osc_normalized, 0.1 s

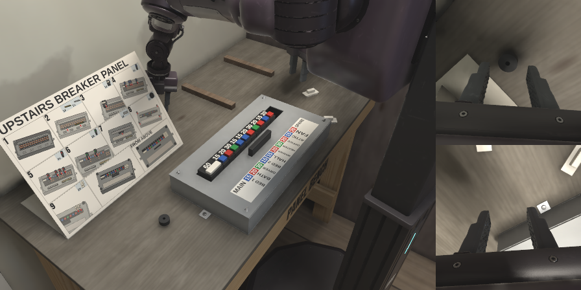R 356 -206 947, 0 0 -100, -96 27 0, 44. L 609 169 872, 8 11 -99, -56 -82 -14, 44. Base. Camera -259 709 1572, 56 -51 -65, -68 -73 -1

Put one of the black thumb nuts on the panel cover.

[0.000, 0.000, 0.000, 0.000, 0.000, 0.000, 0.20, 0.006, 0.010, -0.053, 0.005, 0.006, 0.001, 0.19, 0.000, 0.000, 0.000]
